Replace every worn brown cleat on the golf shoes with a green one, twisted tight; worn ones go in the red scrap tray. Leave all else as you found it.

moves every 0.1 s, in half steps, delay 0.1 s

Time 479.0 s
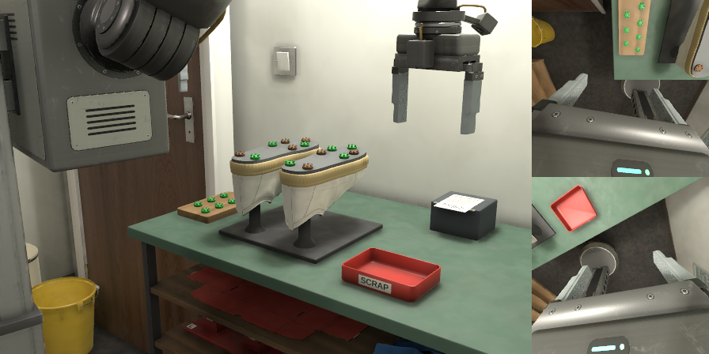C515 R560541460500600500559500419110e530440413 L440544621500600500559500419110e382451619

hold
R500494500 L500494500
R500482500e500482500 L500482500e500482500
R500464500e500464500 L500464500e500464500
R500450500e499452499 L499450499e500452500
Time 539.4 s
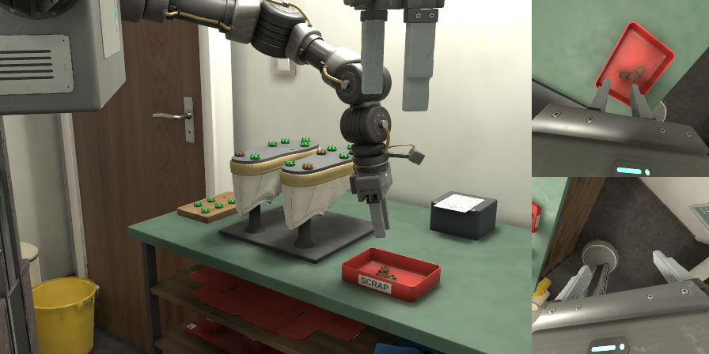C515 R530521390500600500514500401110e481420363 L555602523518598497464503407034e506505565

L456402553
L450408558501500504500
L448416561500498506500
L441424570
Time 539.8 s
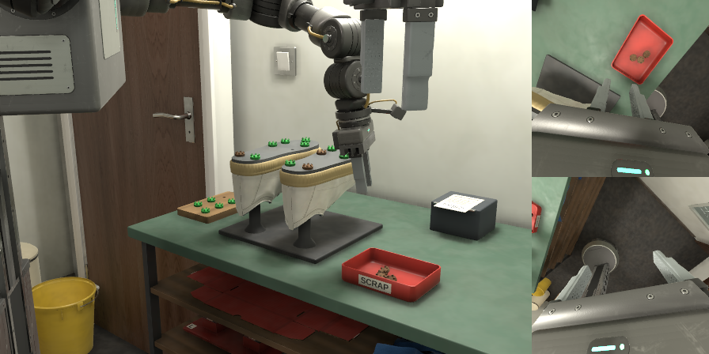C515 R530521390500600500514500401110e481420363 L547583533516599497464503407034e503491581

L436434575
L433444580501500504500e449444580
Re500500500 L430454583500500506500e444442577
L427464585500500506500e435454577
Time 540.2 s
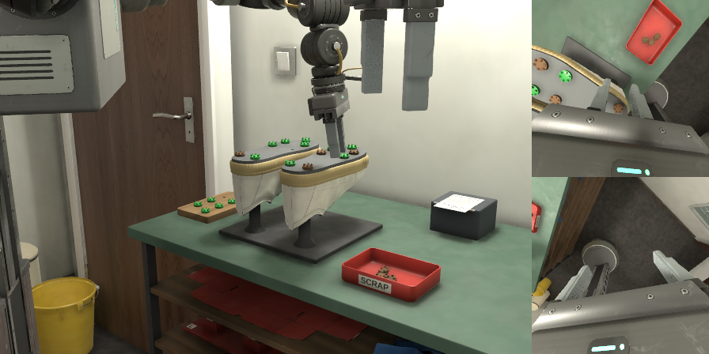C515 R530521390500600500514500401110e481419362 L535569547514599497465503406034e494481597

L422476588500498506500
L424482590
L421492592501500504500
L424500590501500504500
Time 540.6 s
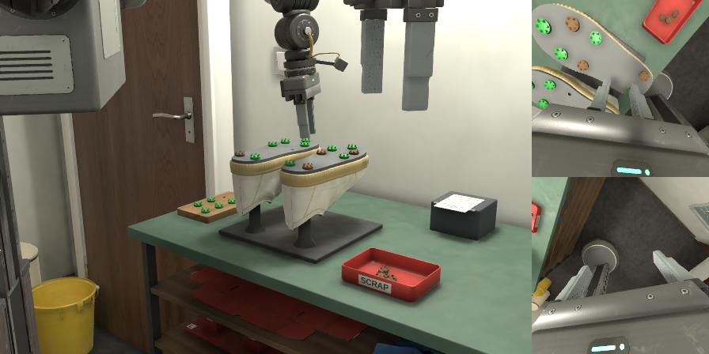C515 R530521390500600500514500401110e481420362 L520563564511599498465502406034e480475613

L424506590
L424512588501498504500e405508557
L425518586
L425524586501500504500
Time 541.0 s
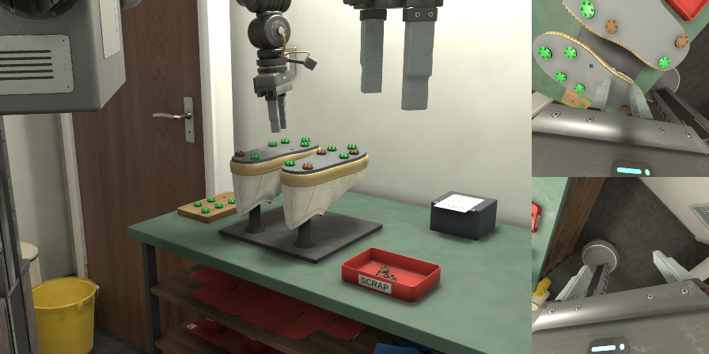C515 R530521390500600500514500401110e481420362 L505564583509600498466501406034e461477627

L424530588501500504500
L427534587501498504500
L427540585
L430544581501498504500
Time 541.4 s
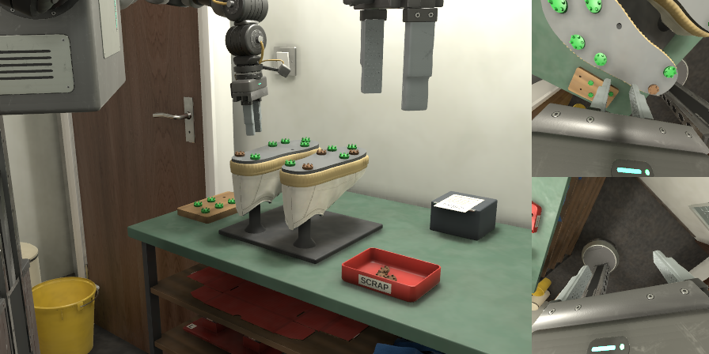C515 R530521390500600500514500401110e481420362 L490570600506600498466501406034e440481635

L431550580
L435556577501500502500
L436562575501500502500
L439568571501500502500
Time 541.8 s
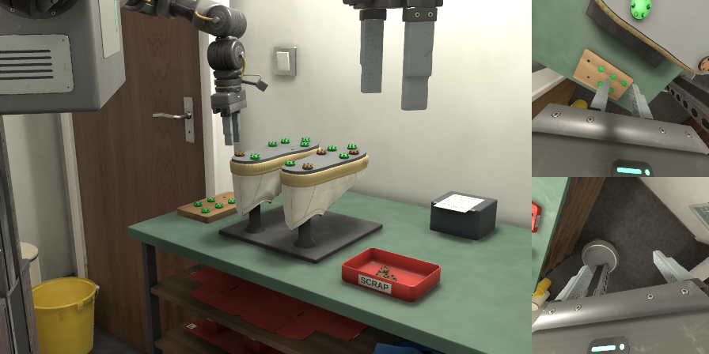C515 R530521390500600500514500401110e481420362 L476580616504600499467500406034e422486638

L442576566501498502500
L450586560501498502500
L456592551501498504500
L470594536
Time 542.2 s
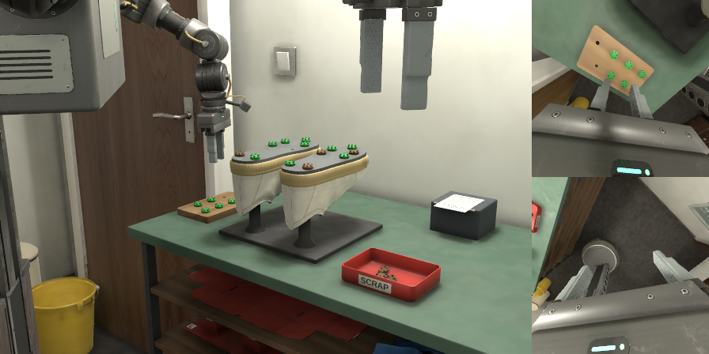C515 R530520390500600500514500401110e481420362 L465595629502600499467500405034e415489638

L482590522501500502500
L491570510
L495546503
L500520500
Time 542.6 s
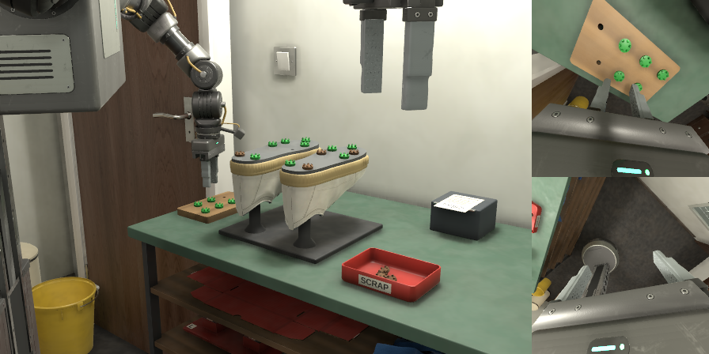C515 R530521390500600500514500401110e481420362 L460613635499600499468499405034e423494637

hold
hold
hold
L500500500
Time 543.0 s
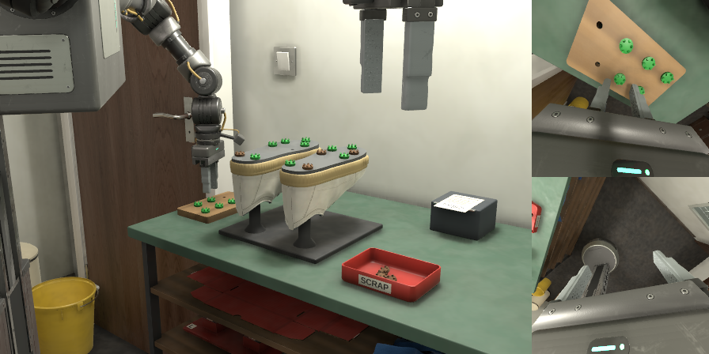C515 R530521390500600500514500401110e481420362 L460615635500600500468500405034e424495637

hold
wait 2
L500514500
L502528500
L502536500
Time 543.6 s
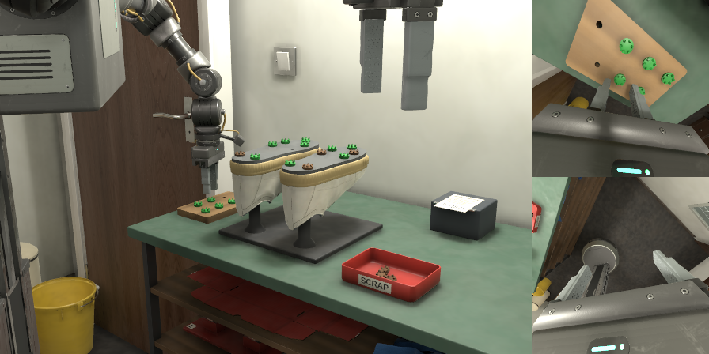C515 R530521390500600500514500401110e481420362 L460617635500600500468500405034e425495637

L502532500
L502522500
L500510500
hold
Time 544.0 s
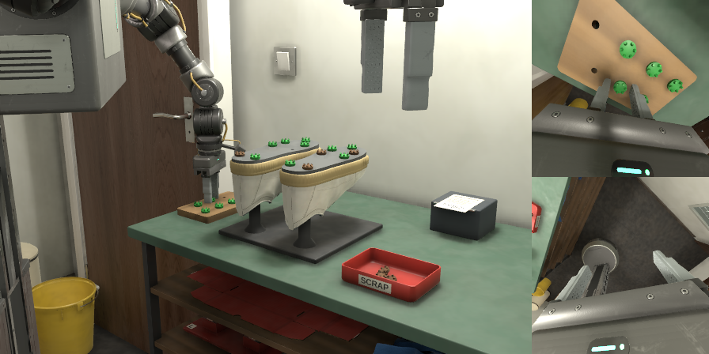C515 R530521390500600500514500401110e481420362 L461623635500600500468499405034e429499636

hold
L500500500500500500466
hold
hold
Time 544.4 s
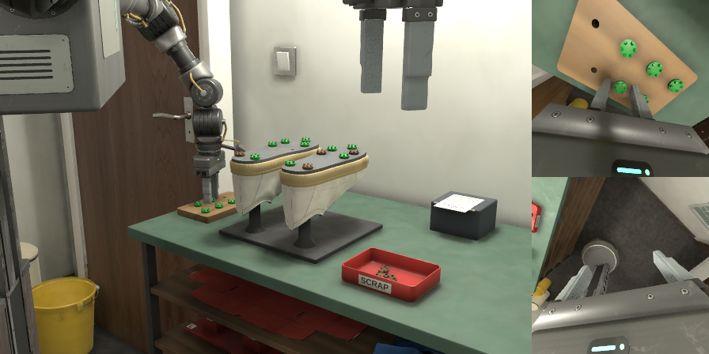C515 R530521390500600500514500401110e481420362 L460623635500600500468500405033e429499636

hold
hold
hold
L500498500
L500482498
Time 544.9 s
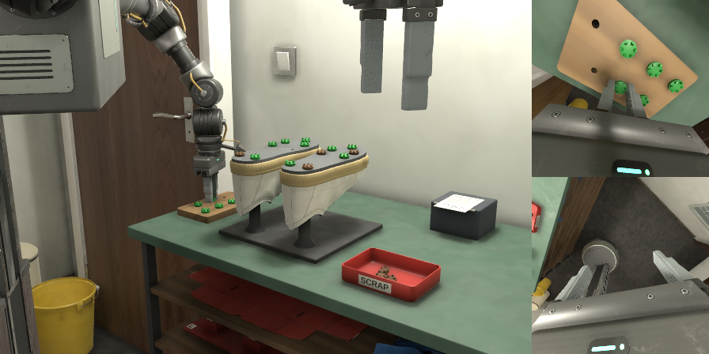C515 R530521390500600500514500401110e481420362 L460623635500600500468500405021e429499636

L505460497500498500500
L515434489
L528414480
L538404470
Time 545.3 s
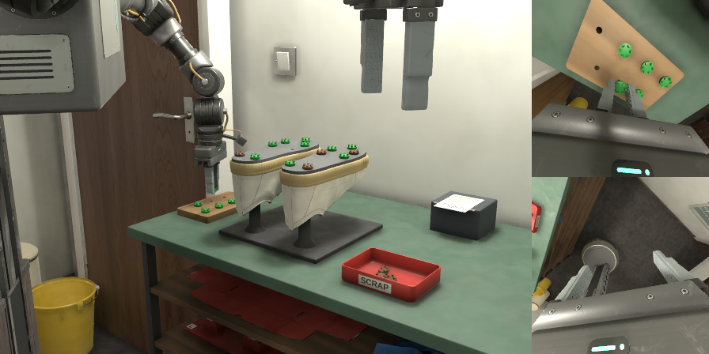C515 R530521390500600500514500401110e481420363 L462613634500600500469500405021e425496637

L546402466500498502500
L551406461
L555410460
L560414457500498502500
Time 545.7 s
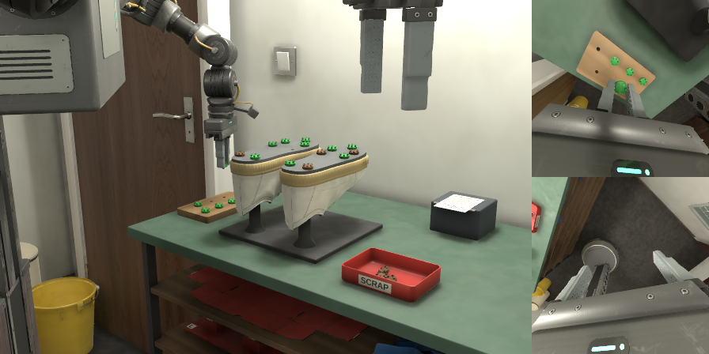C515 R530521390500600500514500401110e481420363 L471594627500600500469500405021e422490638

L563416454
L566422449
L571428446500498500500
Re498500500 L576436443e582470484
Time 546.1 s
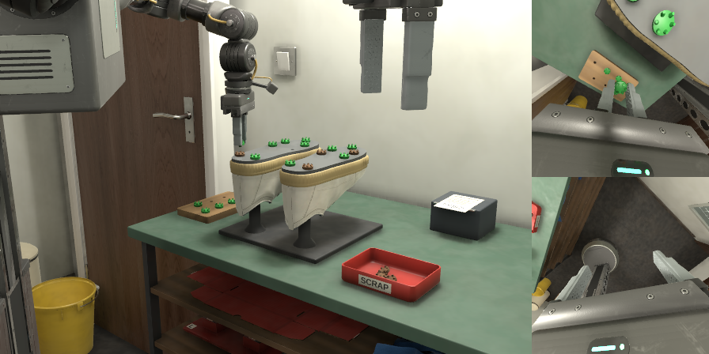C515 R530520390500600500514500401110e481420363 L484578618500600500470500405021e430487637

L581444440e593456474
L586460437e603452466
L586478437500498500500e603462460
L583492438e595478458
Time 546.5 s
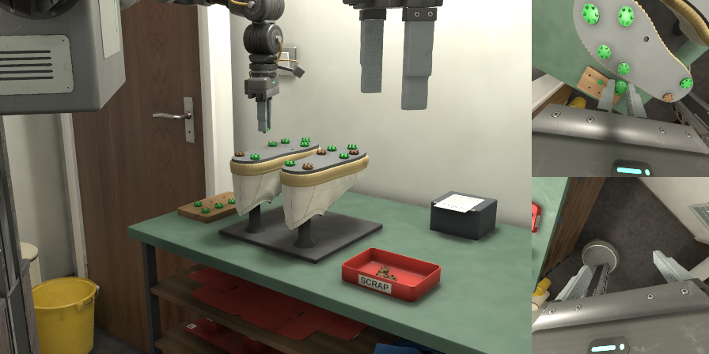C515 R530521390500600500514500401110e481420363 L500568606500600500471500404021e448479633

L574500444500498500500e582494459
L553504460
L531502475
L515500489
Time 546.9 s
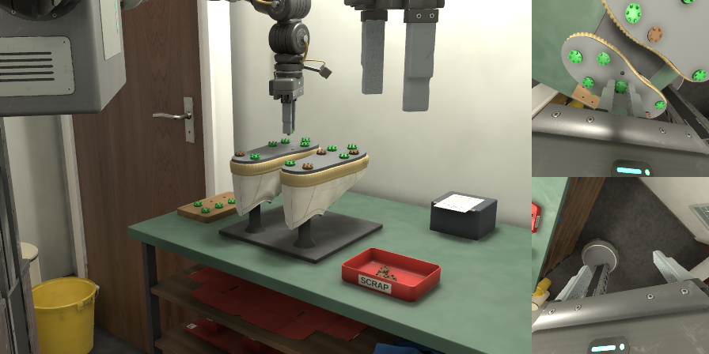C515 R530521390500600500514500401110e480420363 L513568596499600500472500404021e464477625

hold
hold
hold
hold
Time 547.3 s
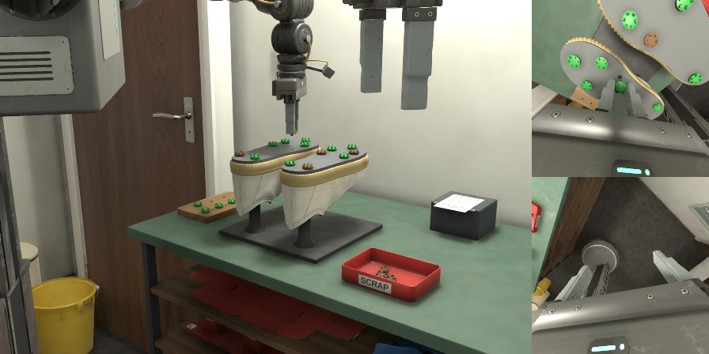C515 R530520390500600500514500401110e480420363 L515568595500600500472500404021e466477623

L500518500
L500534502
L500540502
L500534500
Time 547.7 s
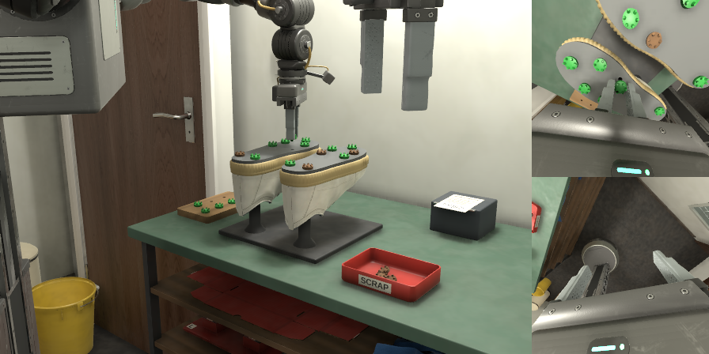C515 R530521390500600500514500401110e480420363 L515572595499600500472500404021e467479623

L500526500
L500518500
L500510500
L498506500500502500500
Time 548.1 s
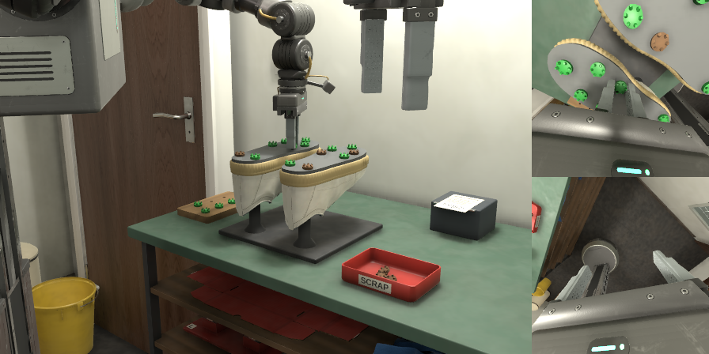C515 R530521390500600500514500401110e480420363 L515577595500600500472500404021e468482623

L498504500500516500500
L498504500500536500500
L500504500500570500500e505488497
L500504502500600500500
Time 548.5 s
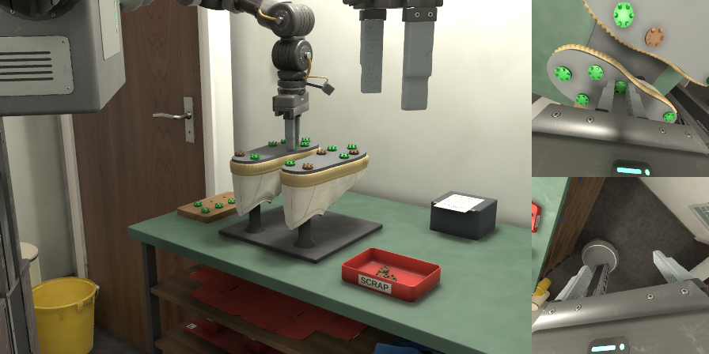C515 R530521390500600500514500401110e480420363 L515578595500600500457500410021e468482623

L500504502500616500500
L500504502500620500500
L500502502500622500500e505486495
L500502502500622500500
